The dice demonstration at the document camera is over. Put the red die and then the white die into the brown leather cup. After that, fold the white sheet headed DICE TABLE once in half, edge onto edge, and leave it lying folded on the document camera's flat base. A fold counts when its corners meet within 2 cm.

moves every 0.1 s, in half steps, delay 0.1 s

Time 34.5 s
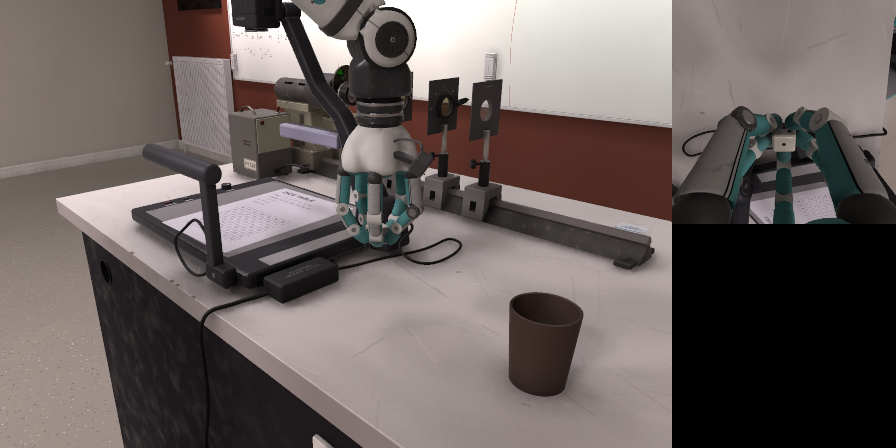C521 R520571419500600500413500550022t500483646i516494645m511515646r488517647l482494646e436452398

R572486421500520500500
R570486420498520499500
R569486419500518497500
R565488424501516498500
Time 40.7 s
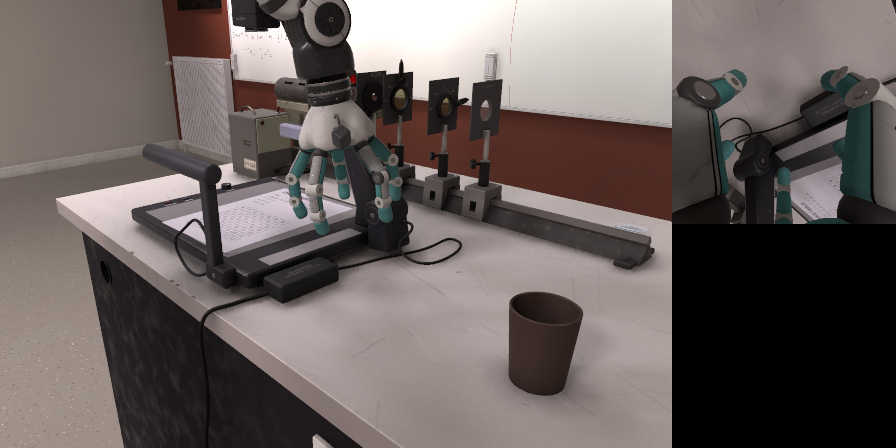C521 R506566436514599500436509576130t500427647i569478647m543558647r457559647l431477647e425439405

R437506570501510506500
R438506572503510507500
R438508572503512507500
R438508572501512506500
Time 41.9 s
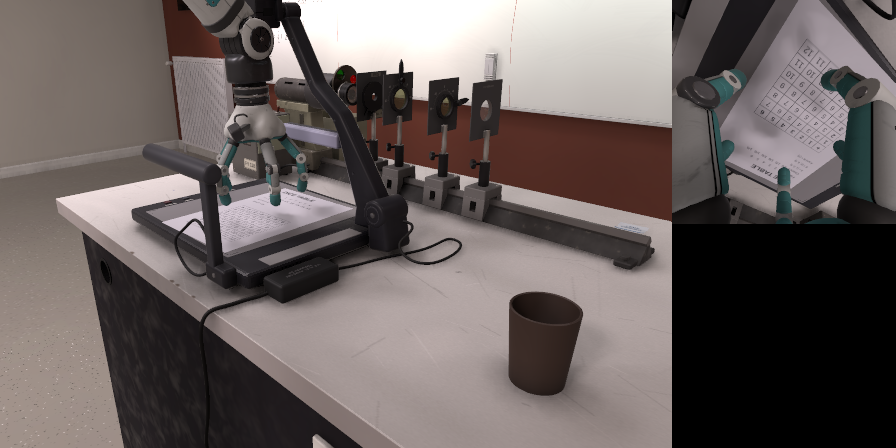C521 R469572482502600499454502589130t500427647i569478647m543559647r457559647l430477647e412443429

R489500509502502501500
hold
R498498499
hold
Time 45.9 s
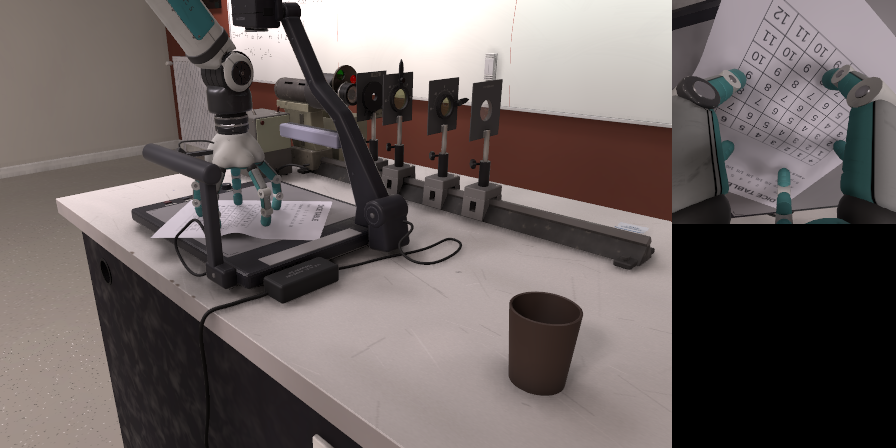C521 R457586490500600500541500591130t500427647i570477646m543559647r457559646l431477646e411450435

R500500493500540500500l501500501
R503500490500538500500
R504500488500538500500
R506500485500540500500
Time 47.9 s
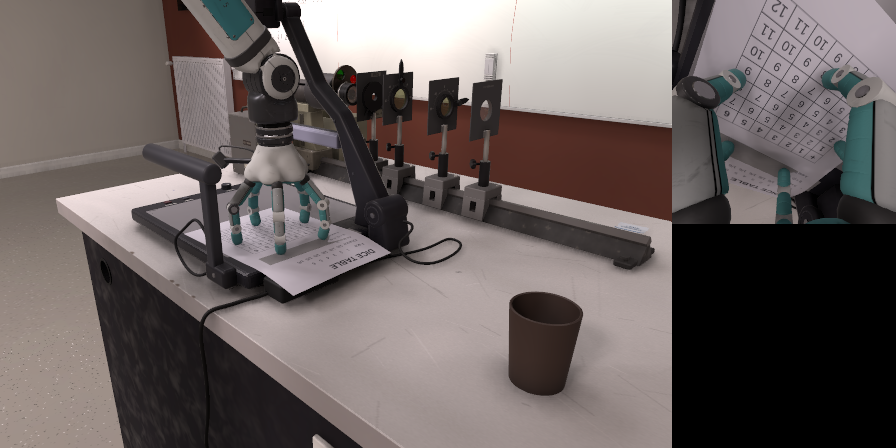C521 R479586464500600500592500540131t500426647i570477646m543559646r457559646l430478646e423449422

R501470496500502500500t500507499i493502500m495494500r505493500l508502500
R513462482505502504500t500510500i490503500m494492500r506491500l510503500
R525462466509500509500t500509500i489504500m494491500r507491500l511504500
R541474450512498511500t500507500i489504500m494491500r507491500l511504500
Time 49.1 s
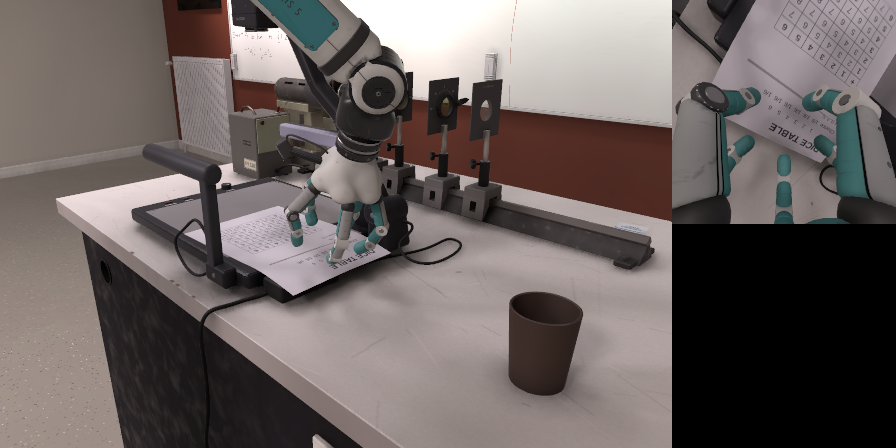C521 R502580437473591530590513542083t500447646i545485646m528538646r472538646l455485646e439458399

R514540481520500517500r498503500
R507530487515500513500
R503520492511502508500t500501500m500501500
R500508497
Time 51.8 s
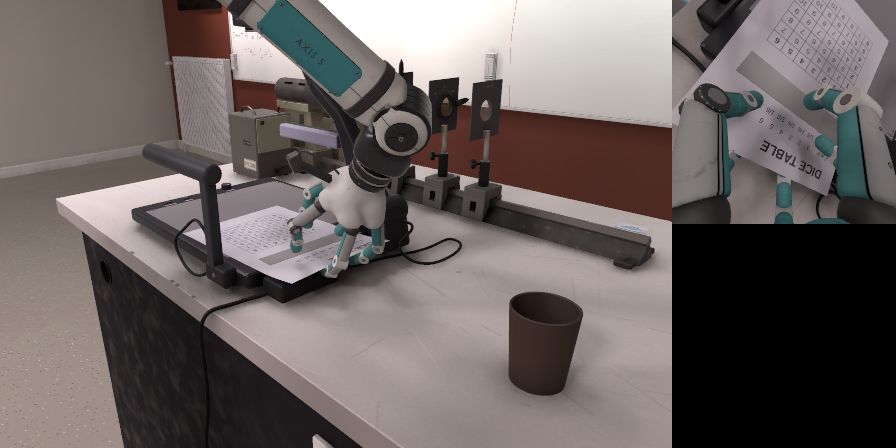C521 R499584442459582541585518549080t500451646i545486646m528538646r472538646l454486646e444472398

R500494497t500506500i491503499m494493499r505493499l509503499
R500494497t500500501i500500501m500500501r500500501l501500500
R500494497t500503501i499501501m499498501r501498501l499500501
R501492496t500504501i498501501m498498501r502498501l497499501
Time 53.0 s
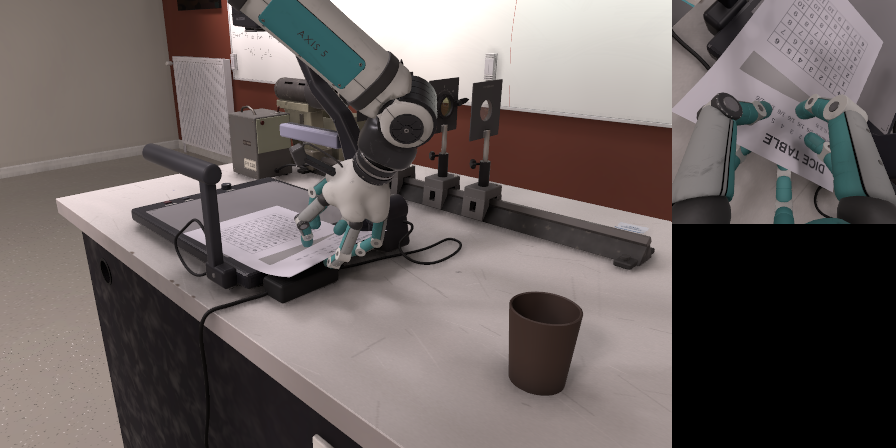C521 R500581441459582541585518549052t500465647i532490646m519527646r480528646l462488646e444471397

R500492497t500505500i495501500m497496500r503496500l510503500
R500492497t500505500i495502500m497496500r503496500l505502500
R500494497t500506500i495502500m497496500r503496500l506502500
R501494496t500505500i495502500m497497500r503496500l505502500
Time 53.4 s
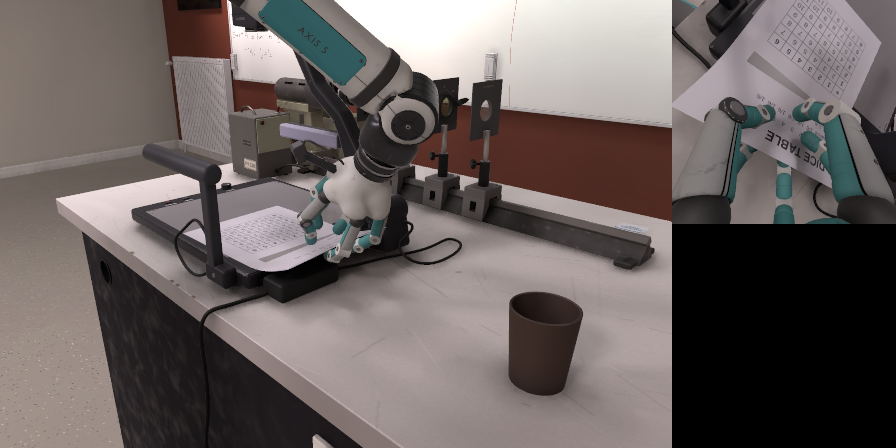C521 R501580441459582541585518549041t500472647i527491647m517523647r483524647l471491647e444471396

R501494496t500505500i495501500m497496500r503496500l505502500
R500494497t500504500i496501500r503496500l506502500
R498494499t500503499i497501499m498497499r502497499l504501499
R500492497t500508497i489504495m494491495r506491495l511503495
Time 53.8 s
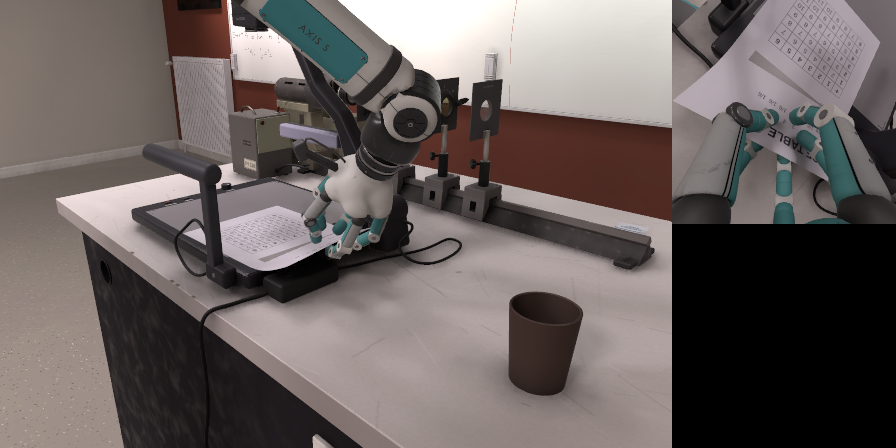C521 R501579440459582541585518549032t500477647i522493647m514519647r486520647l476492647e444470396

R500492497t500503500i497501500m498497500r501498500l503501500
R500494497t500503501i497501501m498498501r501498501l503501501
R500494497t500502501i499500502m500499502r500500502l501500502
R500494497t500504501i497501501m498497501r502497501l504501501
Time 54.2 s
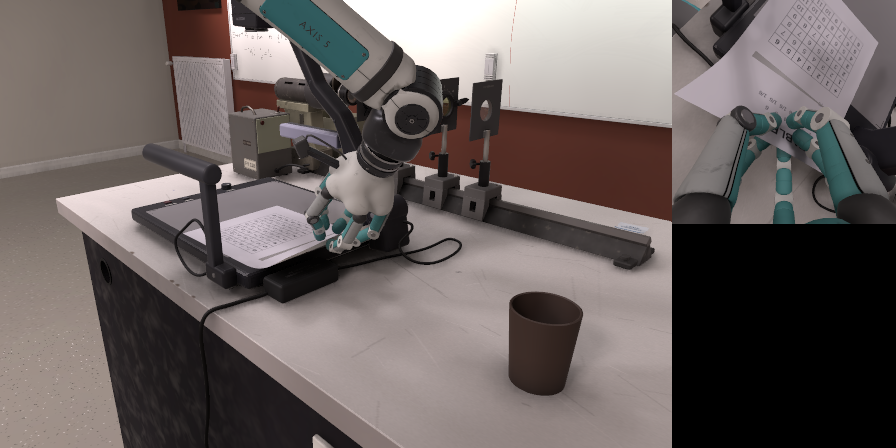C521 R502578440459582541585518549022t500482646i517494646m511515646r488516646l481494646e444470396

R500494497i496501500m498497500r503496500l505502500
Rt500502499i497501499m498498499r502498499l503501499
Rt500506497i491503496m495493496r505493496l508503496
Rt500501500i499500500m499499500r501499500l501500500
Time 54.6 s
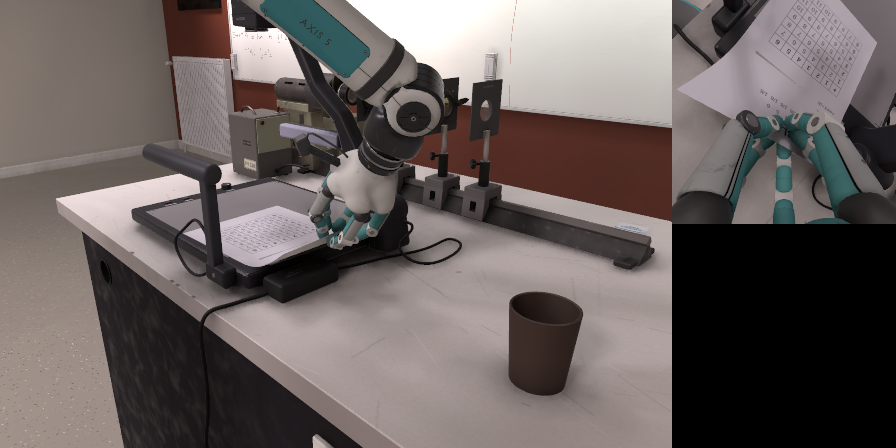C521 R502578439459582541585518549013t500486646i513496646m509512646r491512646l486496646e444470396

Rt500499500
Rt500502499i496501498m498497498r502497499l504501498
Rt500505498i494502497m496495497r504495497l507502497
Rt500504499i495502498m497496498r503497498l505501498
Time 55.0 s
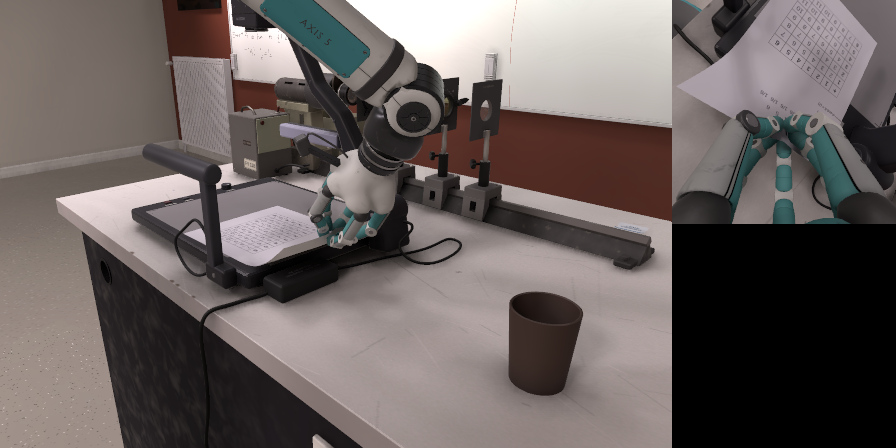C521 R502578440459582541585518549009t500487646i511496646m507510646r492510646l488496646e444470396

Rt500502500i498501499m498498499r501499499l503501499
Rm499498499l502500499
Rt500501499i499500499m499499499
Rt500501500i499500500m499499500r501500500
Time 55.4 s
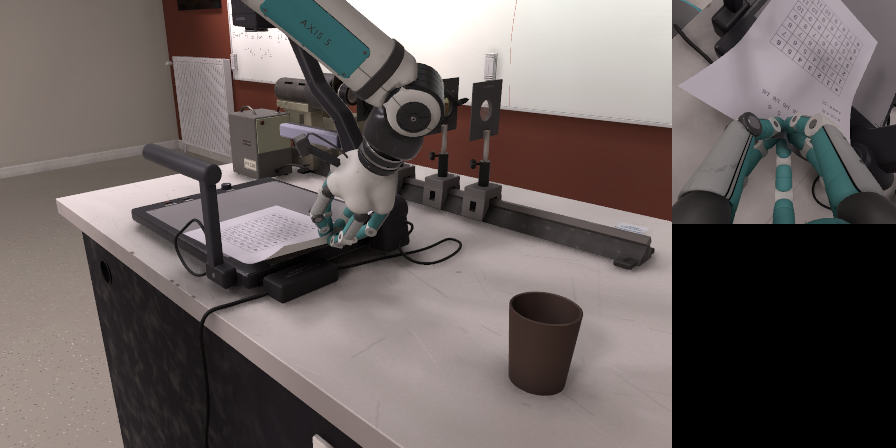C521 R502578440459582541585518549009t500488646i511497646m507510646r492510646l488497646e444470396

Rm500499500l501500500
Ri499500500
Rt500501500
hold
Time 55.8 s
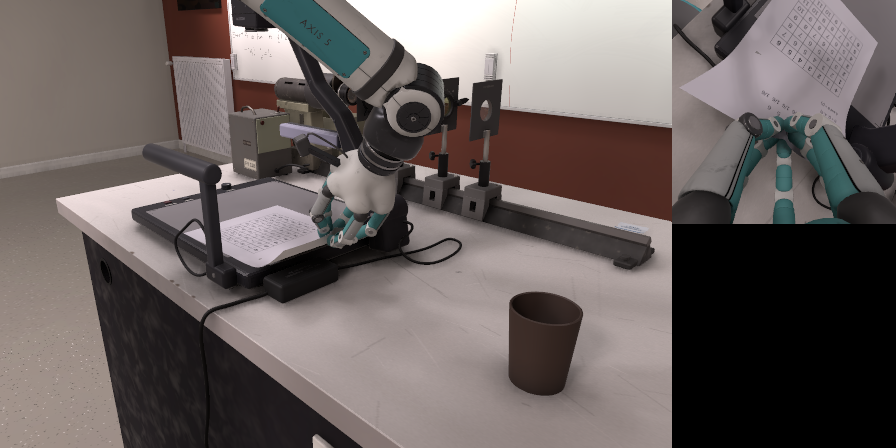C521 R502578440459582541585518549010t500488647i511496646m507510646r492511646l488497647e444470396

hold
hold
R493494503496500495500
R491488506491500489500
R486482509485500484500i499500500
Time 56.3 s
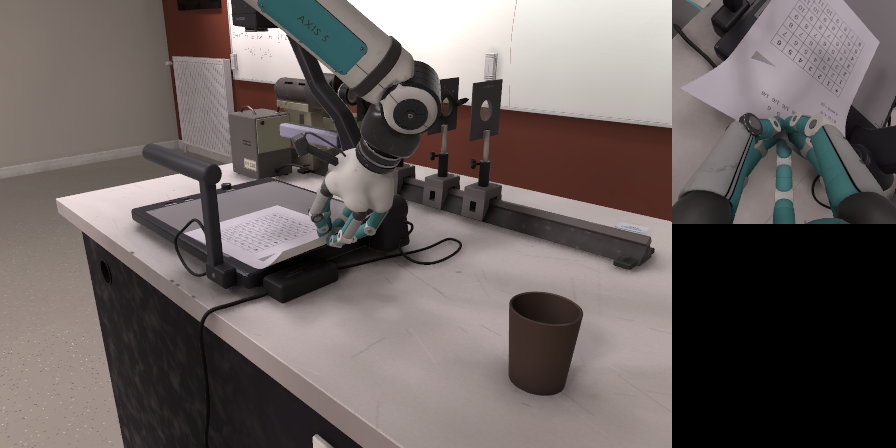C521 R502578440460583540586518549010t500488647i511496646m507510646r492511646l488497647e444468396

R483478513481500482500r500499500
R480476518476500478500
R480476520474500474500
R478476521473500473500
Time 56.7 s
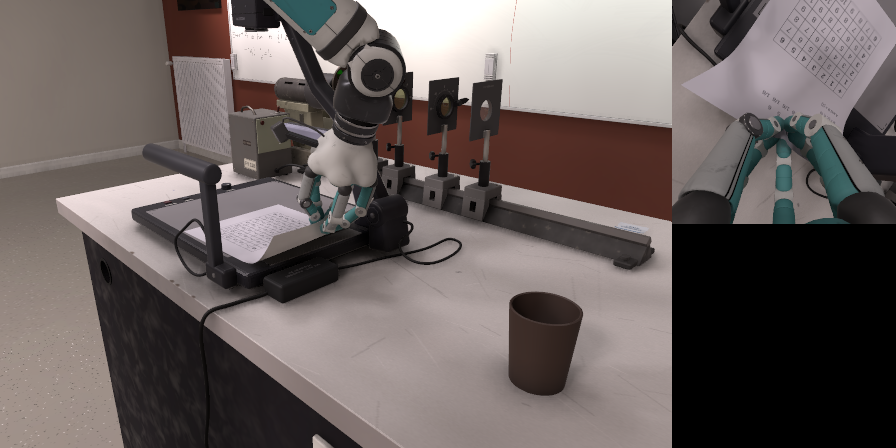C521 R498573443475593526588511546010t500488647i511496647m508510647r492511646l488497647e437456401

R478476521473502473500
R478480521474502474500
R479482519474500474500
R479486519475500477500
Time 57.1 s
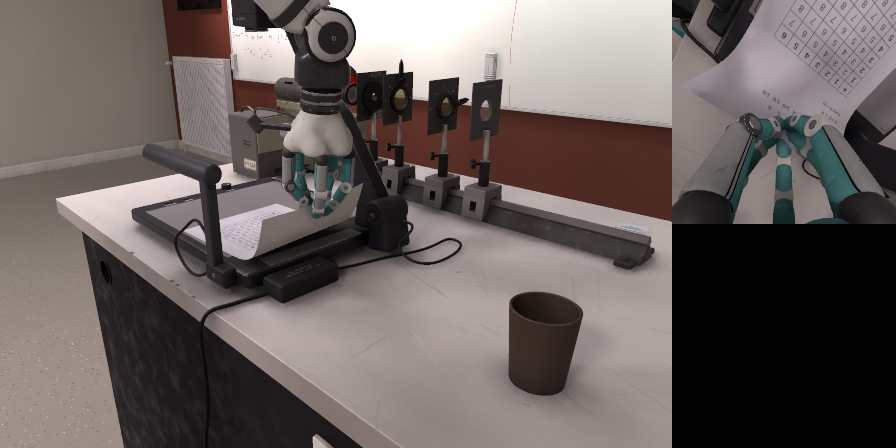C521 R495569447494600507590503544010t500488647i511496647m508510647r492511646l488497647e428444408

R479488519478500479500
R476490520476500478500
R472490524474502474500
R467492533474502474500
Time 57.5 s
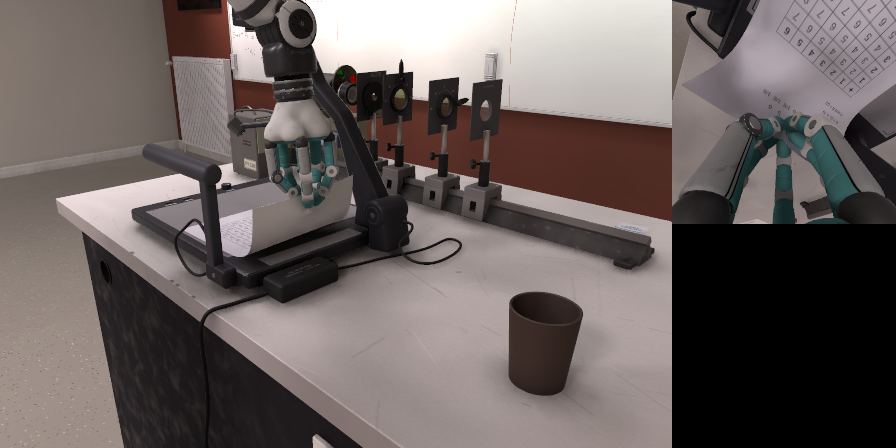C521 R491567451511599488590496544010t500488647i511496647m508510647r492511646l488497647e420440415

R461494536474502474500
R461496536475502477500
R460500535476502478500
R461500536478502479500
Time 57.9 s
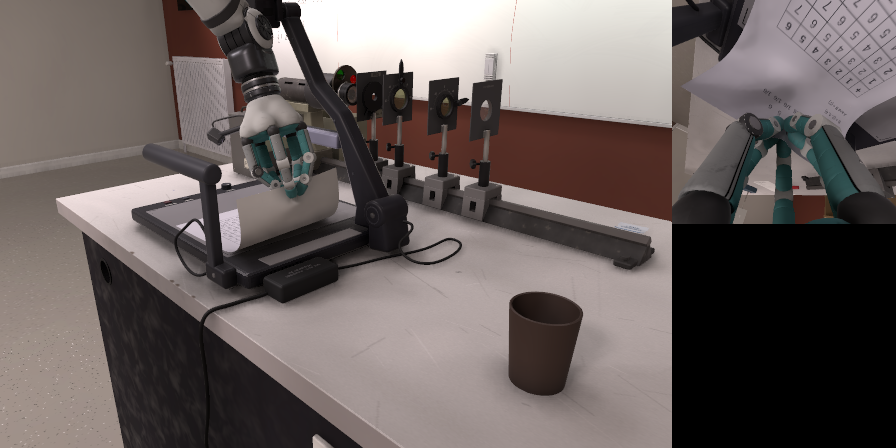C521 R484566459528591470589488545010t500488647i511496647m508510647r492511646l488497647e413440424

R460500538478502479500
R457500543485502484500
R452500546491502491500
R452498546496502495500
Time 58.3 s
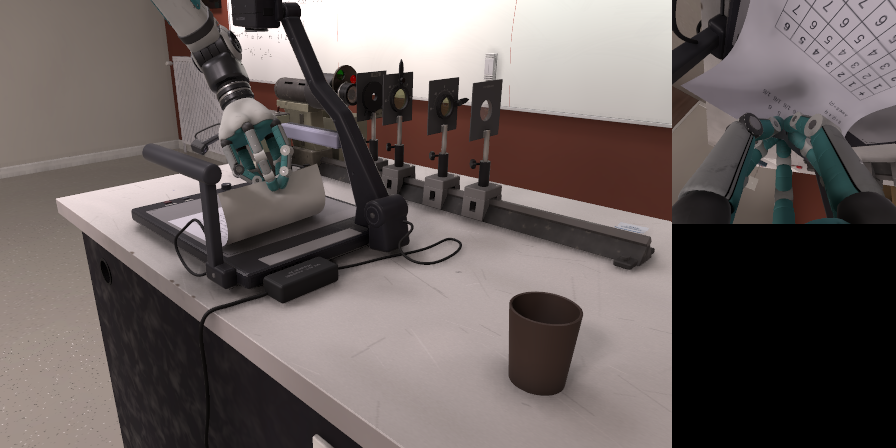C521 R477567467538583458587483546010t500488647i511496647m508510647r492511646l488497647e407444435

R450498548
R452498549498500499500
R452498549
R452498549498500499500
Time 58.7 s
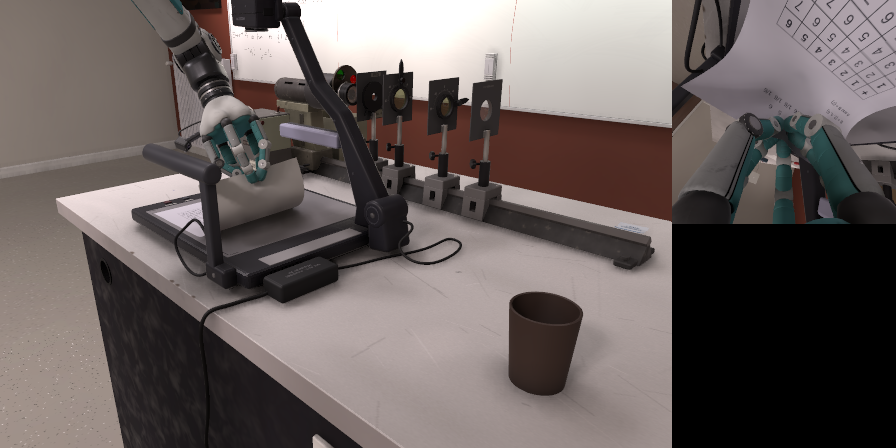C521 R465566479540580456587482545010t500488647i511496647m508510647r492511646l488497647e401447441

R454498546498502499500
R457500543497502498500
R461500541497500498500
R462502539497500498500
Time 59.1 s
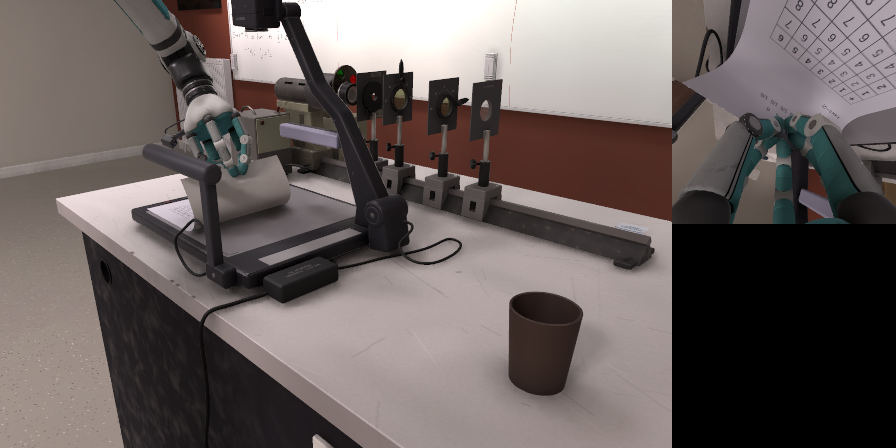C521 R456566490541579454587481545010t500488647i511496647m508510647r492511646l488497647e396451447

R462502539498500496500
R463502537
R463500537498500499500
R466504537498500499500
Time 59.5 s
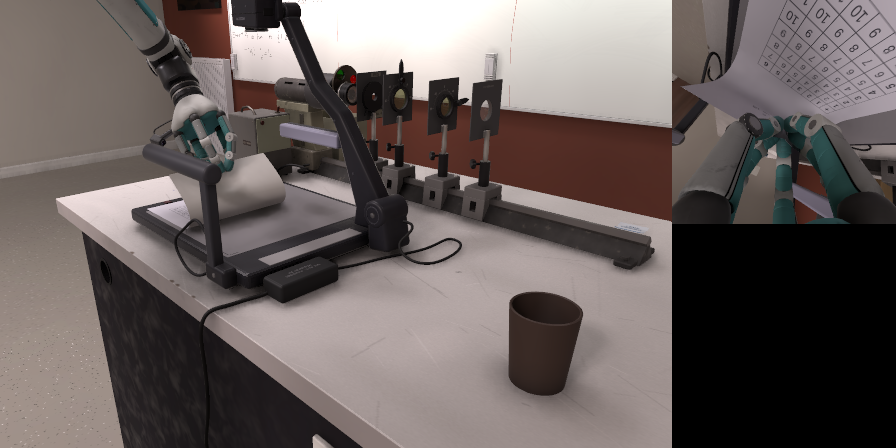C521 R448567498542577453587480545010t500488647i511496647m508510647r492511646l488497647e391457452

R466506537
R465508534
R465506534
R472506529
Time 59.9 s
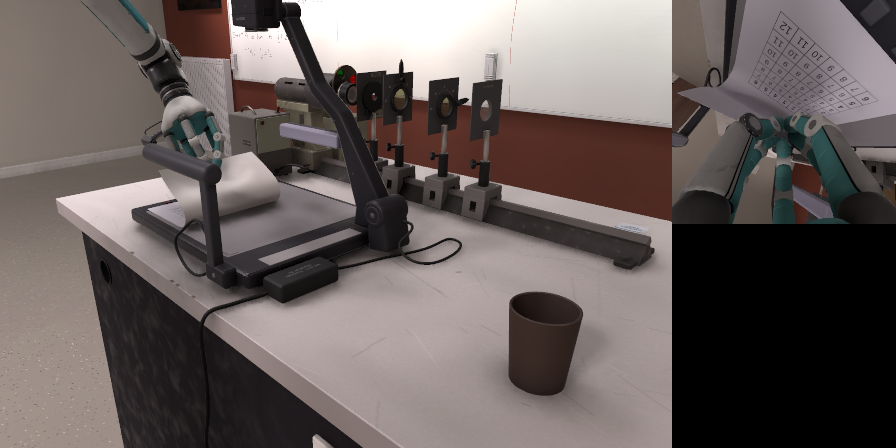C521 R440569507543577452587480546010t500488647i511496647m508510647r492511646l488497647e387463456

R478506524
R486502512
R496500502
hold
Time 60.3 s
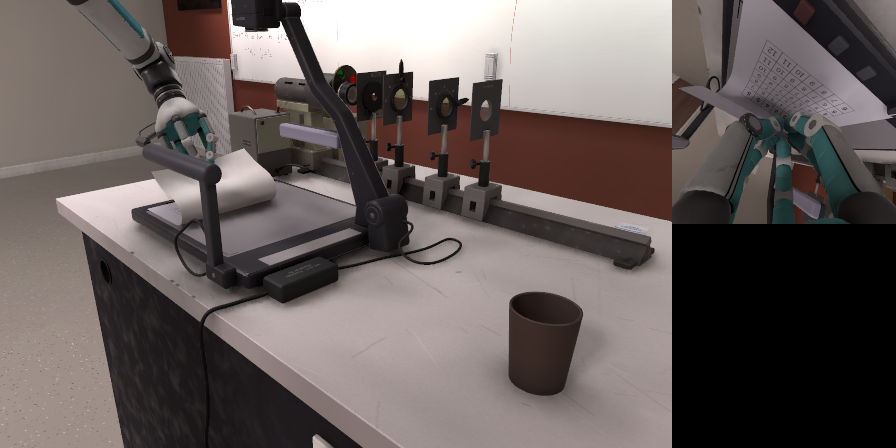C521 R436570512543577452587480546010t500488647i511496647m508510647r492511646l488497647e385467458

hold
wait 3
R502498497
hold
hold
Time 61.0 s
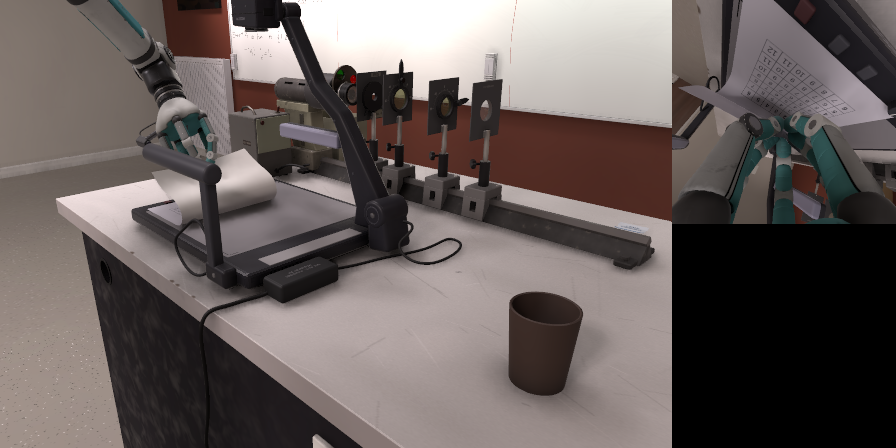C521 R437570511543577452587480546010t500488647i511496647m508510647r492511646l488497647e385467458

hold
R497500500503500502500
R495504504509500509500
R494508508515498513500
R492512511520498517500
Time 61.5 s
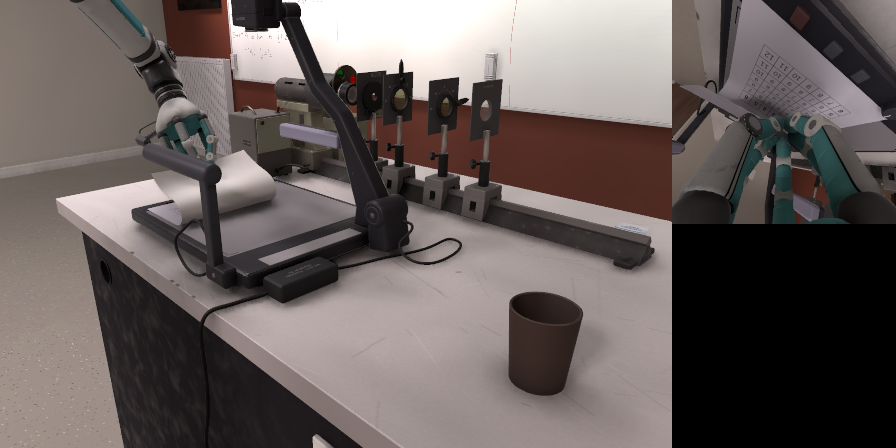C521 R436571512541579454587481545010t500488647i511496647m508510647r492511646l488497647e385466458

R491514513524500522500
R491516513524500525500
R491516513527498524500
R493516510527500524500
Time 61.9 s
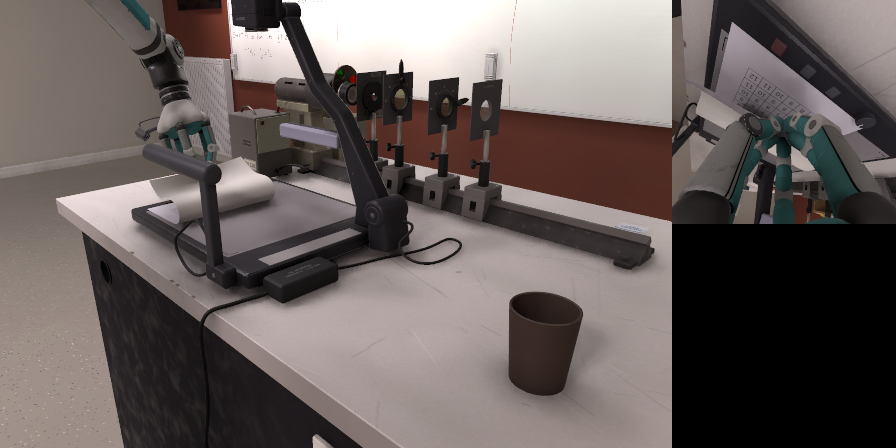C521 R433575516526592471589488543010t500488647i511496647m508510647r492511646l488497647e388461455

R495512506527500524500
R496512502525500523500
R499510502522500521500
R500508500519500518500
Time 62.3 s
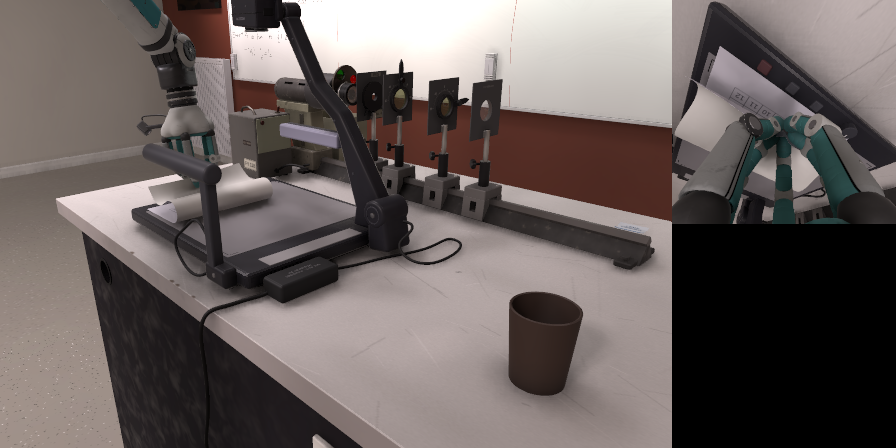C521 R432579518510599489591495541010t500488647i511496647m508510647r492511646l488497647e392456451

R498508499520500517500
R500510497522500521500
R500510497522500521500
R501510498520500517500
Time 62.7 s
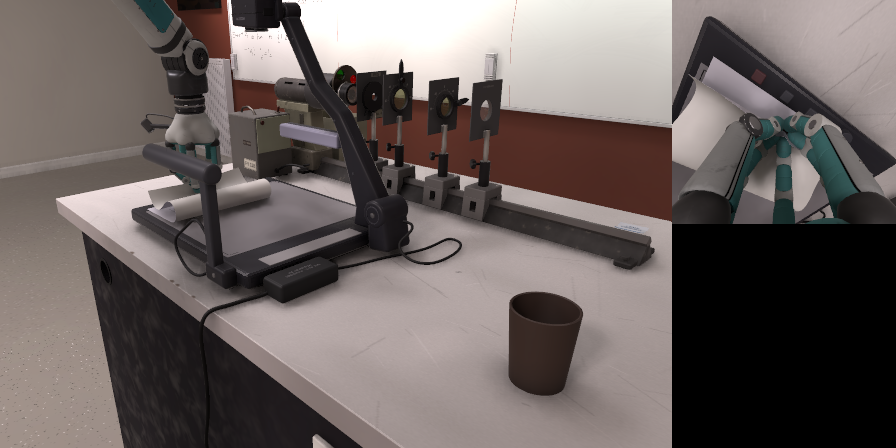C521 R431581519498600502591501541010t500488647i511496647m508510647r492511646l488497647e397453447

R500512497517500515500
R500514497515500513500
R500514497512500511500
R500510497509500509500
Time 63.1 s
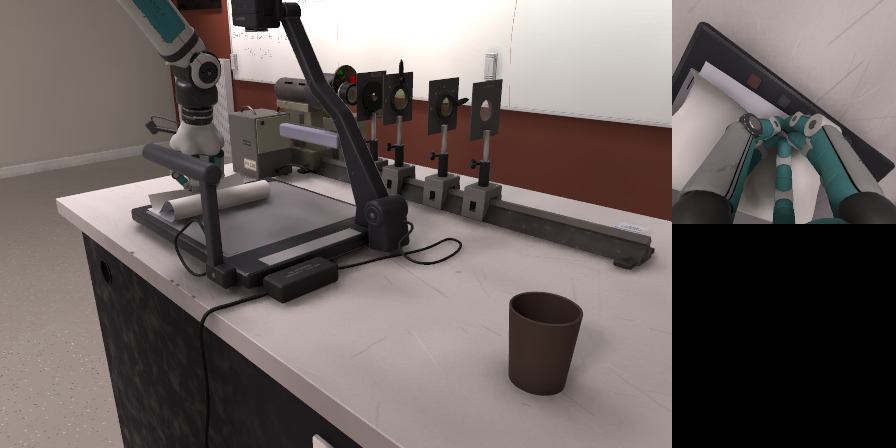C521 R431584519486598516591506542010t500488647i511496647m508510647r492511646l487497647e401453445

R500504497507500507500t500500499i500500499m499500500r501500500l501499500
R498500499i501500500m500501500l500499500
R497500500503500502500t500495500i505498500m502504500r498503500l496498500
R494500501503500502500t500498500i502499500m501501500r499501500l498499500
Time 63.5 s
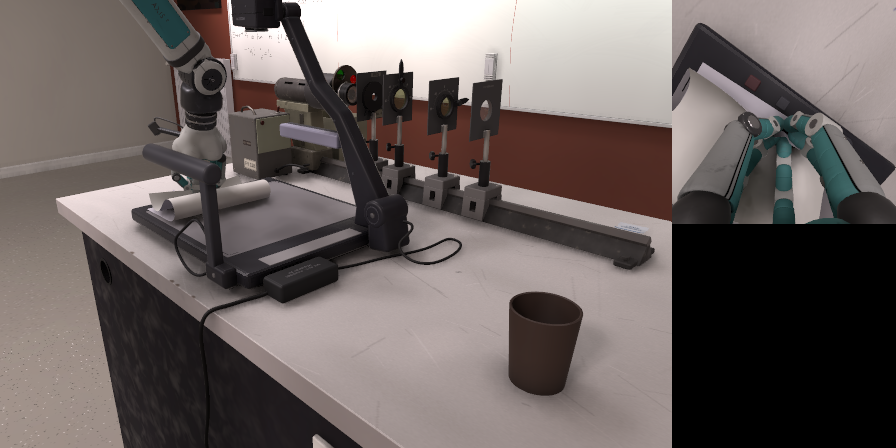C521 R431585520482596520590508542011t500487647i512496647m508511647r492511646l488496647e403454444

R496498499503500502500t500495500i504499500m503504500r497504500l495498500
R496498499503500502500t500499500i502500500m501501500l496498501
R497498500503500502500t500496500i505499500m503504500r496507501l492497501
R496496502502500504500t500499500i502499500m501502500r497505501l494498501
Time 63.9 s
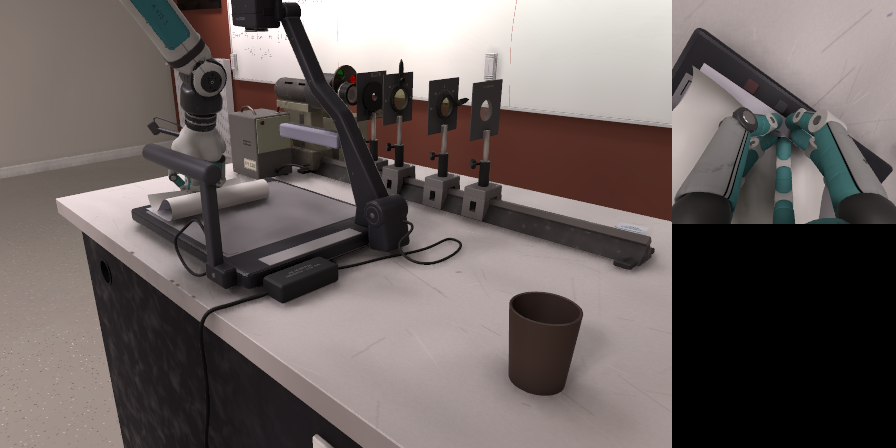C521 R430585520480595522590509542018t500483647i516495646m510513646r490513646l485495646e403454444

R496496502502500504500t500495500i505498500m503504500r496507501l491496501
R497498500503500502500t500498500i502499500m501502500r497505501l494497501
R496498499503500502500t500495500i504498500m503504500r496507501l492497501
R496498499503500502500t500493500i506498500m504506500r494509501l489496501
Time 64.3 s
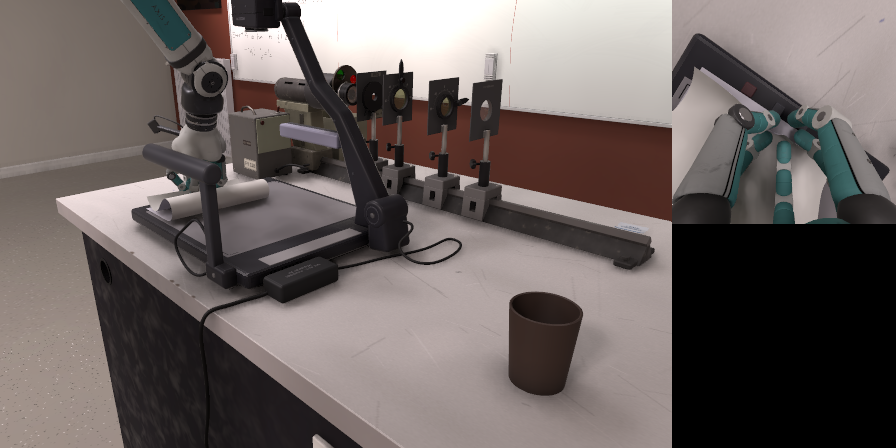C521 R430584521478595524590510542027t500479647i520494646m512517646r487518646l479493646e404454444

R498498499i507498500r493510501l489496501
Rr494509501l490496501
hold
hold
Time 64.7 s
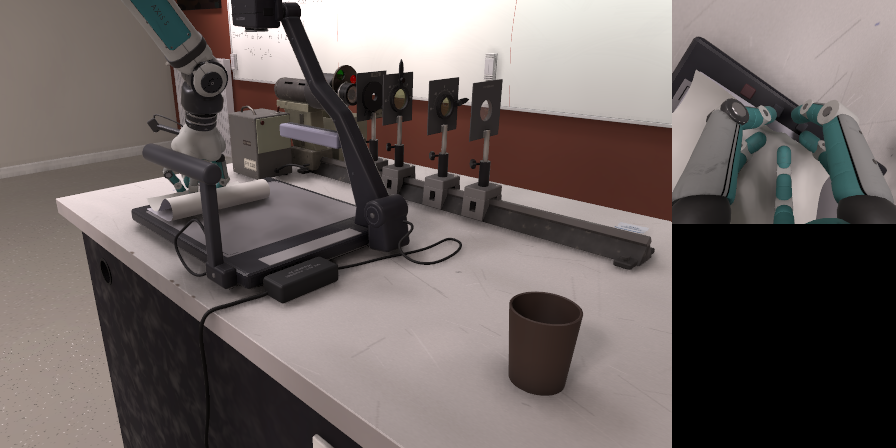C521 R429584521477594525590510543041t500472647i526492646m516522646r482525646l471490645e404454444

Rr498504502l496498502
R500498497t500502499i499500499m499499499r497505501l494498501
R502478494t500501500i499500500m500499500r498503501l497499501
R508458486t500498500i502499500m501502500r500500501l500500501
R529462467t500495501i504499501m503504501
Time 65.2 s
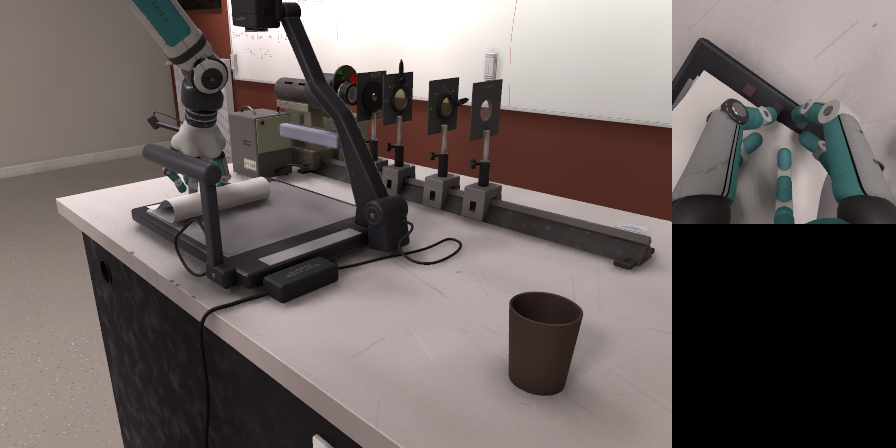C521 R430581521477594525590510543043t500473646i526491646m516522646r480528646l467489646e404453443

R544488450t500495500
R533520462l501501500
R512540487
R500532500
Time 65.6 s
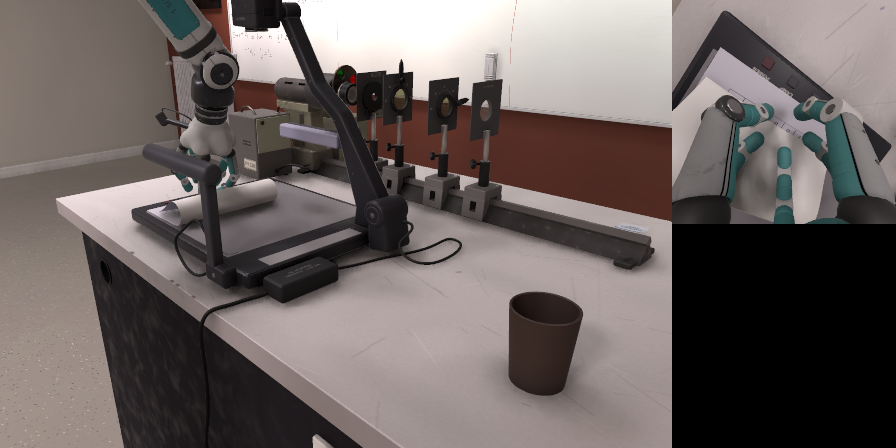C521 R436581513477594525590511543048t500468647i530491647m518525647r481527647l469490647e407450439

hold
Rr499500500
R498500496
Rr498500500
Rt500501500i498500500m499498500r499499500l500501500
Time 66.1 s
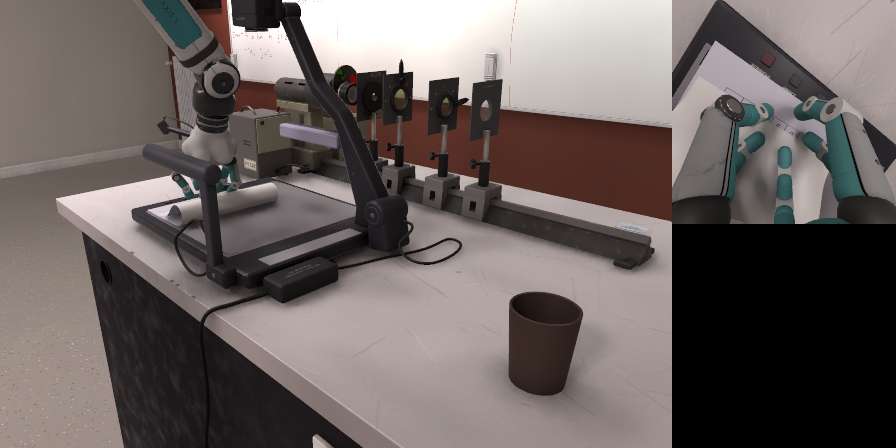C521 R437584513477594525590510543047t500468646i530490647m518525647r483526646l471490646e408452440

R496500495507500497500i497501499m498498499r500498500l501501500
R497500490510502493500t500506498i492503497m495493497r504493498l507503498
R497500488513504489500t500510496i485505494m491487494r508488495l513505495
R497500490513504489500t500510496i486504494m491488494r508488494l513505495
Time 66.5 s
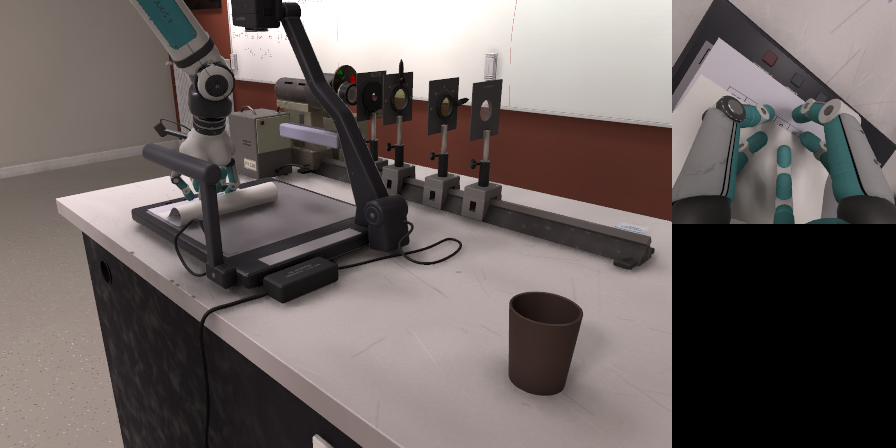C521 R436584513481594530591505542039t500472645i525492645m515521645r484522645l475492645e407450439

R499498492t500511496i485505493m491487493r509487493l515505493
R500498490504500498500t500494504i508497505m505506505r496506505l493497505
R501500491t500495504i508497506m505507506r496507506l492497506
R500500493500500500500t500497504i506498506m504505506r497505506l494498506
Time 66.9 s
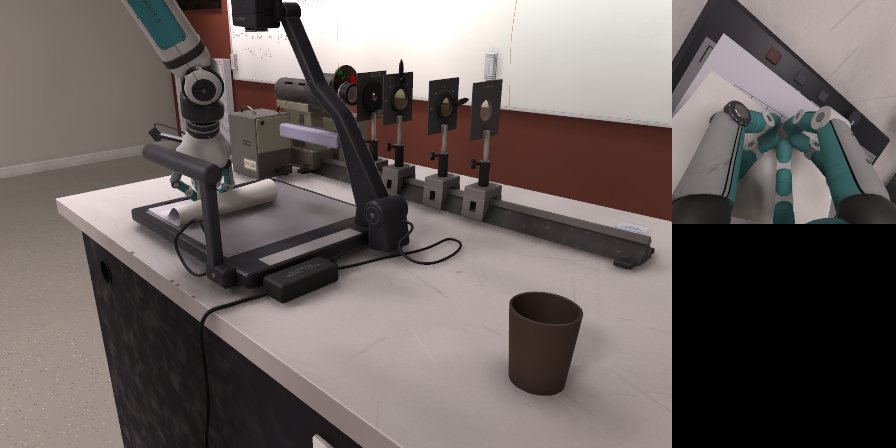C521 R436584511485593534591500541016t500480643i513496641m508511641r491512641l487496641e407448437

R499500492t500503501m499499502r501499502l501501502
R499502492t500505500i497501500r502497500l502501501
R499502492t500505500i495502500m497496500r503495500l503501501
R500502493t500505500m497496500l503501501
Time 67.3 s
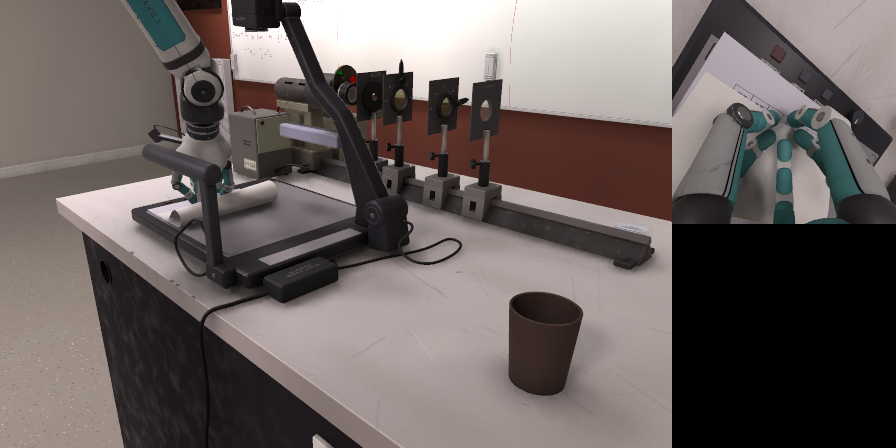C521 R437585510485593534591500541024t500479646i519494646m511515647r489516646l484495645e407447437

R500502493t500505500i496502500m497496500r502496500l502501501
R499502492t500505500i495502500m497496500r502496500l503501501
R499502492t500505500i495501500m497496500r502496500l502501501
R499502494498500499500t500505500i495501500l502501501
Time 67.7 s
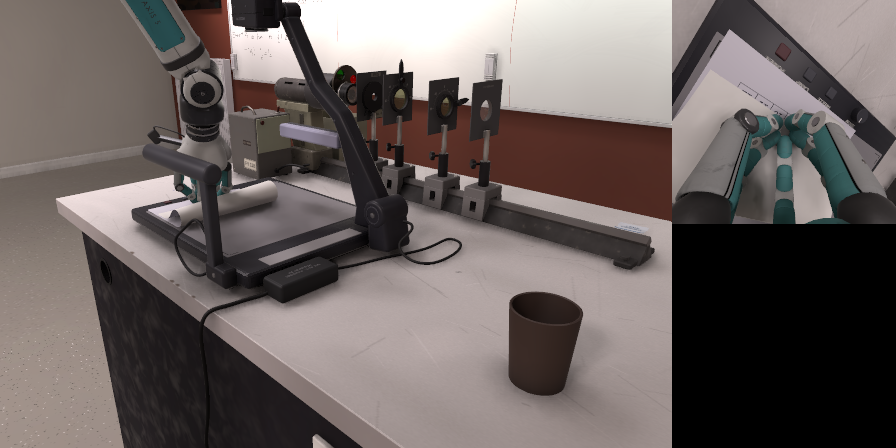C521 R437585509485593534591500541013t500484647i514496647m509512647r493511646l489496645e407447437

R496502495494502491500t500502499i497501498m497497498r500498499l501501500
R494502498491502481500t500507496i490504494m493491494r505492495l508503496
R493502500489502477500t500509495i487504492m491488492r506489493l511504494
R494500501488504476500t500511494i485505491m490486490r508487491l513504492
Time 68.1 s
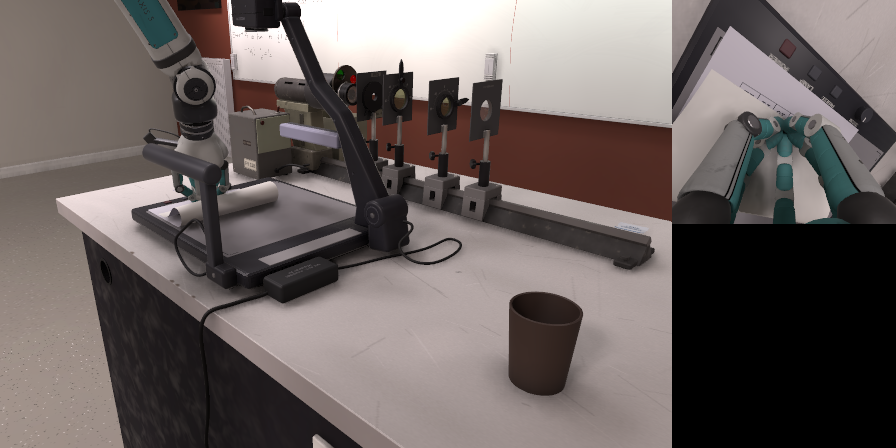C521 R437585508494595530591493540006t500488646i510497646m507509647r494509646l492497645e405446437

R494500501489504475500t500512494i484506490m489485489r510485490l515505490
R494502501489504475500t500510494i486505491m490487490r509487491l513504491
R494502501489504477500
R496502502489502477500t500508495i488504492m491488491r508488492l512503493
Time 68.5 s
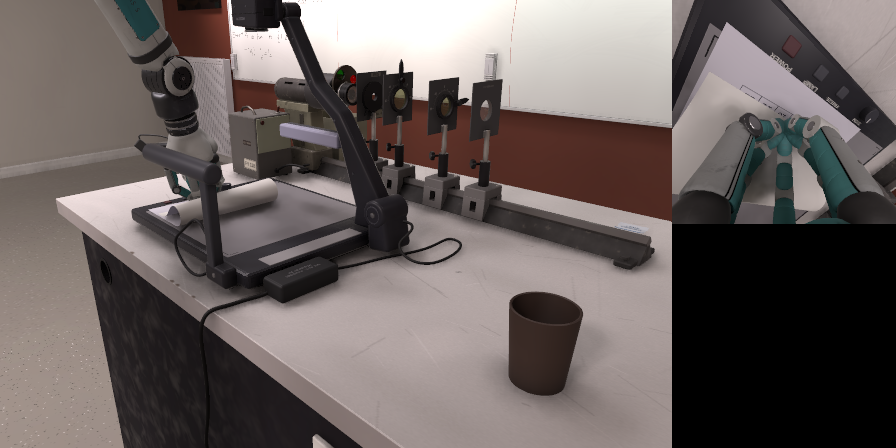C521 R436585508511597521590481539004t500490645i508497645m506508646r495508646l493498645e398444440

R497502500489502475500l511503493
R497502500490504476500t500508496i488504493r507489492
R497500500495504484500t500506497i491503495m493491494r506491494l508502495
R503500500t500501500i498501499m498497498r501497498l501500499
